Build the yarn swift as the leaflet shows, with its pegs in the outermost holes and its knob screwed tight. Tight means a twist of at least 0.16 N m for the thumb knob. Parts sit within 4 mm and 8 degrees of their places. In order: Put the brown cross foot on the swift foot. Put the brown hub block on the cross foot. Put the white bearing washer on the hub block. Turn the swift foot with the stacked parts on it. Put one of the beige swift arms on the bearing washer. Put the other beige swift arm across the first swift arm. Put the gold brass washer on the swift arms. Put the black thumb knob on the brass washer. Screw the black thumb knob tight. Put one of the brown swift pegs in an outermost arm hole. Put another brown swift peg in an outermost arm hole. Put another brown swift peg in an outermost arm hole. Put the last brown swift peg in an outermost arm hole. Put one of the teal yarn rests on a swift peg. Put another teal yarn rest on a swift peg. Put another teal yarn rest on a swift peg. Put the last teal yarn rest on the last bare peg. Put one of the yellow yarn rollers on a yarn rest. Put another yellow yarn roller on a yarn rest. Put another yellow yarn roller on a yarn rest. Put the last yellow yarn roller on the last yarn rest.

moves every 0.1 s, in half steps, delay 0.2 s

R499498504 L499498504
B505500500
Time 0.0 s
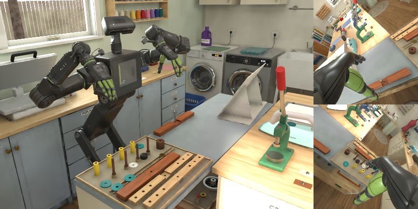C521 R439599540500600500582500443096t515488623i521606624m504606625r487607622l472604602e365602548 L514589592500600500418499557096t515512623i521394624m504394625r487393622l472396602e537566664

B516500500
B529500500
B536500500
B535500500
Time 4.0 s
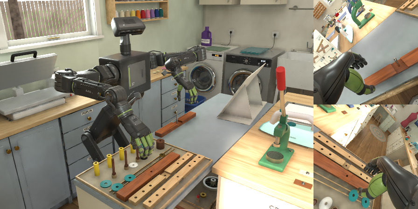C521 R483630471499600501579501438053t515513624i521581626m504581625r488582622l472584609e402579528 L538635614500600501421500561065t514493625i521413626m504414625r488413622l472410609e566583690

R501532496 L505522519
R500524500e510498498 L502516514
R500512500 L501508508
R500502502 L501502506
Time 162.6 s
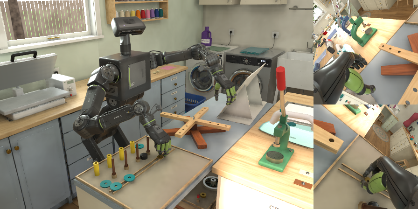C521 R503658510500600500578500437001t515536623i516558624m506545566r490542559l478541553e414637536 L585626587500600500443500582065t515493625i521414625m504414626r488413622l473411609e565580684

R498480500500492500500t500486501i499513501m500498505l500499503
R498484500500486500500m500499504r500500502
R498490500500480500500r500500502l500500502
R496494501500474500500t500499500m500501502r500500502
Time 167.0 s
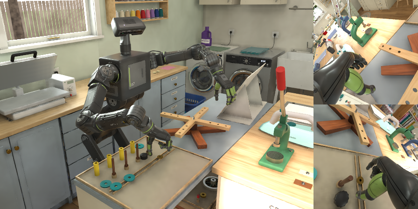C521 R501654506500600501594500535045t515505624i515586621m506544574r490540566l479539560e419629531 L585626587500600500443500582065t515493625i521414625m504414626r488413622l473411609e565580684

R498512502498500500500t501510488i501498497
R498510502t500504495i500497500
R500506502t500503498
R500506502i500499500
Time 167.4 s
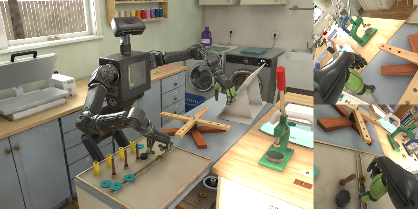C521 R501657506500600500594500535026t516517607i517575608m506544574r490540566l479539560e419630532 L585626587500600500443500582065t515493625i521414625m504414626r488413622l473411609e565580684

Rt500504499i500497499m500500498r500500499l500501499
R499500504t500500499i500499500m500499500r500499500l500501500
Rt500502500i500496499m500500499r500500499l500500499
R498498502t500499500i500499500m500500501r500500501l500499500
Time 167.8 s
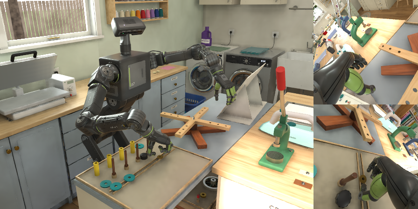C521 R501658506500600500594500535022t516520606i517572607m506544573r490540566l479539559e418630532 L585626587500600500443500582065t515493625i521414625m504414626r488413622l473411609e565580684

Rt500502500i500497499m500500499r500501499l500500499
Rt501501500i500502500m500500501r500500501l500500501
hold
hold
R500498502
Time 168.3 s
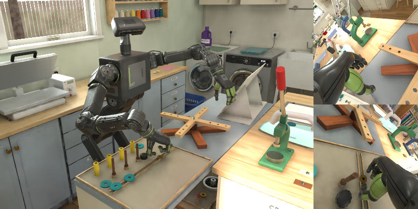C521 R501658506500600500594500535020t516522606i517570607m506543573r490540565l478539559e418631532 L585626587500600500443500582065t515493625i521414625m504414626r488413622l473411609e565580684

R500502502
R501506504
R503508504
R503504504
R500502502
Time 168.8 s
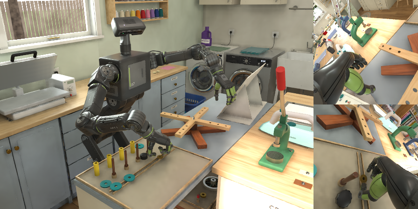C521 R501659506500600500594500535021t517522606i517572607m506544574r490540566l478539560e418631532 L585626587500600500443500582065t515493625i521414625m504414626r488413622l473411609e565580684

R498502502
R499502504
R501502504
hold
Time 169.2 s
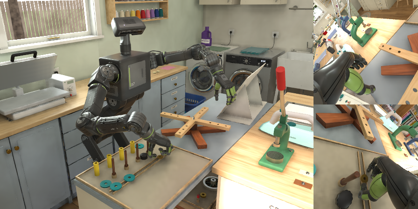C521 R501661506499600500594500535021t517522606i517572607m506544574r490540566l478539560e419631533 L585626587500600500443500582065t515493625i521414625m504414626r488413622l473411609e565580684

R500502502
R501502504
hold
hold
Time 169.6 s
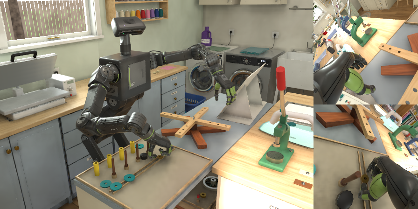C521 R501662506500600500594500535021t517522606i517572607m506544574r490540566l478539560e419632533 L585626587500600500443500582065t515493625i521414625m504414626r488413622l473411609e565580684

R498498502i500501501
hold
Ri499501501
Rt500505500i500496500
hold
Ri500495500
Ri500496500
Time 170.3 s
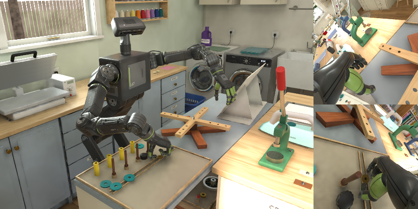C521 R501662506500600500594500535020t517523606i517572607m506544574r490540566l478539560e419632533 L585626587500600500443500582065t515493625i521414625m504414626r488413622l473411609e565580684

Rt500501500i500496500
Rt500497500i501496500
Ri501496500
Ri501496501
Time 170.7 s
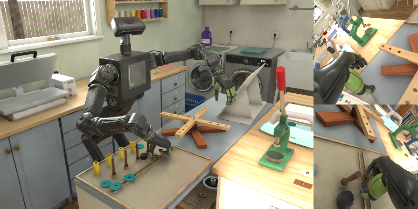C521 R501662506500600500594500535012t517527606i517566607m506544574r490540566l478539560e419632533 L585626587500600500443500582065t515493625i521414625m504414626r488413622l473411609e565580684

Ri500496501
R498500502i500496500
Ri500495500
R498500502t500501500i500499500
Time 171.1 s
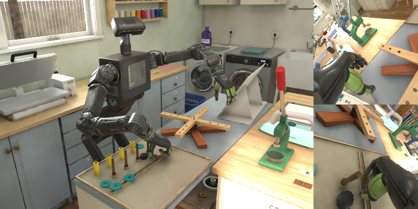C521 R501662506500600500594500535013t517524606i518562608m506544574r490540566l478539560e419632533 L585626587500600500443500582065t515493625i521414625m504414626r488413622l473411609e565580684

Rt500504499i500498499m500500499r500500498l501500499
Rt500505499i500497498m500500497r500500497l501500497
Ri501496498
R500500502t500503499m500500497r500500497l501500497
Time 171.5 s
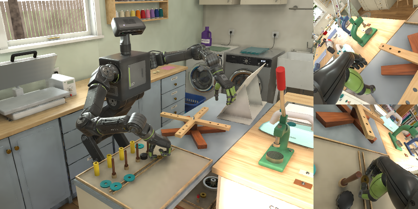C521 R501662506500600500594500535013t517524607i518560608m506544574r490540566l479539560e419632533 L585626587500600500443500582065t515493625i521414625m504414626r488413622l473411609e565580684

Rm500500497r500500497l500500497
R501500504
Rm500500497r500500497l500500498
hold
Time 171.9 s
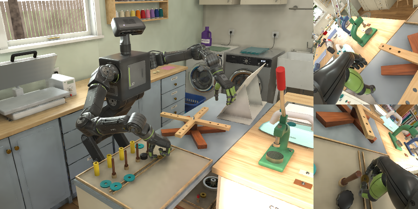C521 R501662506500600500594500535011t518526607i518562608m507544570r490540562l479539556e419632533 L585626587500600500443500582065t515493625i521414625m504414626r488413622l473411609e565580684

R500498502m500500497r500501498l500501498
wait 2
Rm500501498r500501499l500501499
hold
R499496504
R499494504r499501499
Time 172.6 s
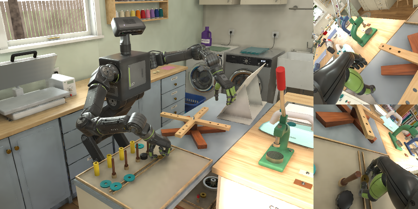C521 R501662506499600500594500535012t518526607i518562608m507544565r490541558l478541552e419632533 L585626587500600500443500582065t515493625i521414625m504414626r488413622l473411609e565580684

R500488502
R500480502
R498478502
R498478502
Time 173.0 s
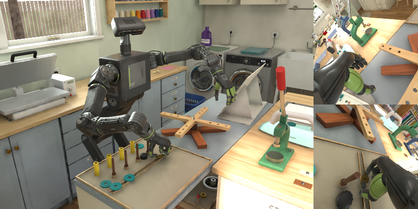C521 R501661506500600500594500535012t518526607i518561608m507545564r490542557l478541552e419632533 L585626586500600500443500582065t515493625i521414625m504414626r488413622l473411609e565580684

R498484502
hold
hold
R500496502
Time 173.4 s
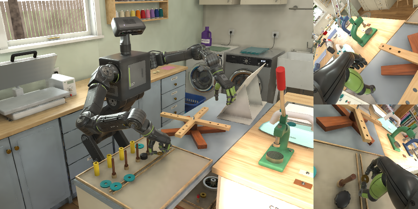C521 R501657506500600500594500535012t518526607i518561608m507545564r490542557l478541552e419630532 L585626587500600500443500582065t515493625i521414625m504414626r488413622l473411609e565580684

hold
R501492504
R501486506
R501476506
R501464504t498502498
R503454510
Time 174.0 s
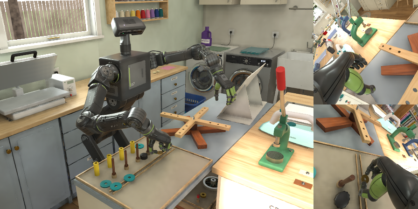C521 R501656506500600500594500535012t518526607i518561608m507545564r490542557l478541552e419630532 L585626587500600500443500582065t515493625i521414625m504414626r488413622l473411609e565580684

R509446517
R517448530
R529460546
R537476555
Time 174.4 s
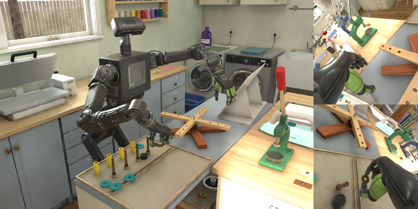C521 R502647508500600500594500535012t516526607i518562608m507545564r490542557l478541552e421627530 L585626586500600500443500582065t515493625i521414625m504414626r488413622l473411609e565580684

R539486559
R538492563
R538494565
R540492565
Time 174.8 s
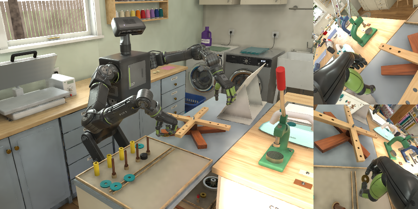C521 R509641517499600500594501535012t516526607i518562608m507545564r490542557l478541552e427627530 L585626587500600500443500582065t515493625i521414625m504414626r488413622l473411609e565580684

R542492562
R542492560
R540492561
R538492561
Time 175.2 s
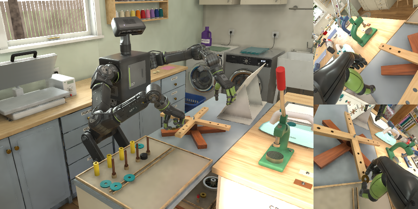C521 R518640531499600500594501535012t516526607i518562608m507545564r490542557l478541552e434629532 L585626587500600500443500582065t515493625i521414625m504414626r488413622l473411609e565579684

R540492563
R540492563
R540496563
R538496563
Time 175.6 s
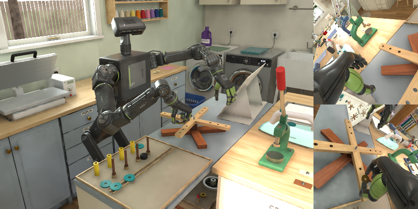C521 R528639546499600500594501535012t516526607i518562608m507545564r490542557l478541552e444630534 L585626587500600500443500582065t515493625i521414625m504414626r488413622l473411609e565579684

R538494563
R535496559
R532500554
R529506546t501502498
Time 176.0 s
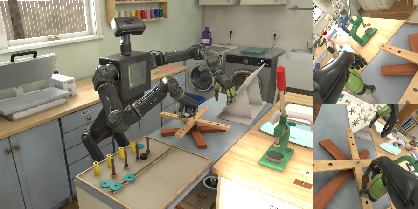C521 R537638559499600500594501535012t516526607i518562608m507545564r490542557l478541552e455631538 L585626587500600500443500582065t515493625i521414625m504414626r488413622l473411609e565579684

R524508537
R516508526
R508506515
R503504508
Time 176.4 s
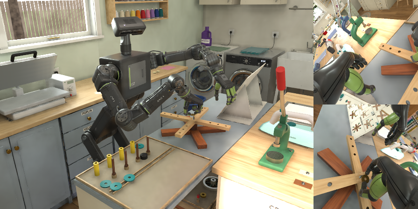C521 R544640569499600500594501535012t517526607i518562608m507545564r490542557l478541552e462632542 L585626587500600500443500582065t515493625i521414625m504414626r488413622l473411609e565579684

hold
R498498502
hold
hold
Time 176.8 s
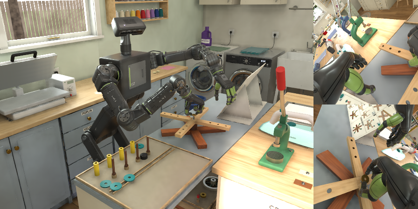C521 R546641572499600500594501535012t517526607i518562608m507545564r490542557l478541552e463632544 L585626587500600500443500582065t515493625i521414625m504414626r488413622l473411609e565579684

hold
hold
R496498499
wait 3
R498500500
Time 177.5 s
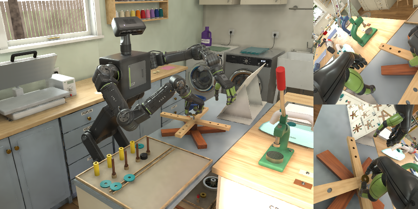C521 R546641571500600500594500535012t517526607i518562608m507545564r490542557l478541552e463632544 L585626587500600500443500582065t515493625i521414625m504414626r488413622l473411609e565579684

R498500498
R498500498
R496500499
R496502499
R496502499
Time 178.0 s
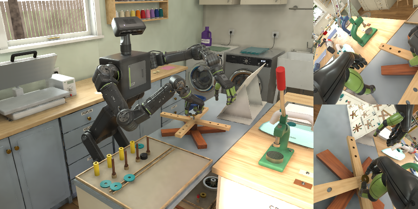C521 R546641571500600500594500535012t517526607i518562608m507545564r490542557l478541552e463632543 L585626587500600500443500582065t515493625i521414625m504414626r488413622l473411609e565579684

R498502500
R498502502
R498502502
R498502502
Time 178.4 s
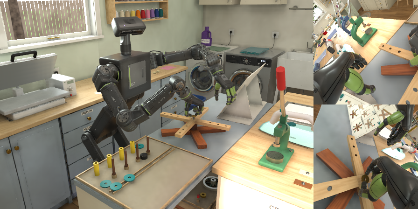C521 R545642571500600500594500535012t517526607i518562608m507545564r490542557l478541552e462633543 L585626587500600500443500582065t515493625i521414625m504414626r488413622l473411609e565579684

R498502502
R498504502
R498506500
R498506500
